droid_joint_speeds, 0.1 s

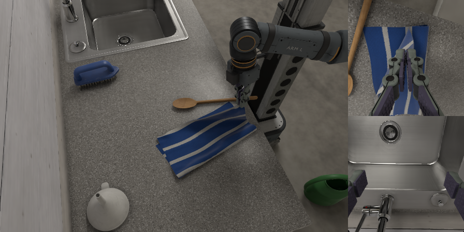R joints 51 0 56 0 -107 0, 640 -216 160, 0 0 -100, 0 100 0, 106. L joints -8 54 115 47 -106 37, 362 407 107, -12 16 -98, -29 94 19, 2. Torso joints 876. Camera 691 818 765, -15 -53 -84, -96 28 0

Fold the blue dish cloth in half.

[0.00, -0.01, 0.01, -0.01, 0.00, 0.00, 0.00, -0.16, -0.72, 0.11, -0.87, 0.01, -0.22, 1.00, 0.001]
